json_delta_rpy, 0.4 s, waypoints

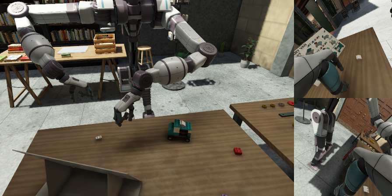R 276 -412 144, 1 0 -100, -2 100 0, 59, tips 21 4 153, 21 112 154, 9 55 92. L 566 -186 131, 1 1 -100, -42 91 0, 28, tips 22 -24 153, 22 -91 155, 9 -54 93. Base. Camera 1313 -267 723, -83 23 -52, 27 96 -1

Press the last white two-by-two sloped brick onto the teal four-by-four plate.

{"right": {"position": {"x": -0.3, "y": 0.1, "z": -0.2}, "index": {"index_x": 0.0, "index_y": 0.1, "index_z": 0.0}, "middle": {"middle_x": 0.0, "middle_y": 0.2, "middle_z": -0.4}}, "left": {"position": {"x": -35.9, "y": -137.4, "z": -15.8}, "rotation": {"roll": -0.5, "pitch": 0.2, "yaw": -17.4}, "grip": 0.23, "thumb": {"thumb_x": -0.2, "thumb_y": -0.2, "thumb_z": 0.0}, "index": {"index_x": 0.8, "index_y": -0.6, "index_z": 0.0}, "middle": {"middle_x": 0.0, "middle_y": -0.1, "middle_z": -0.7}}}
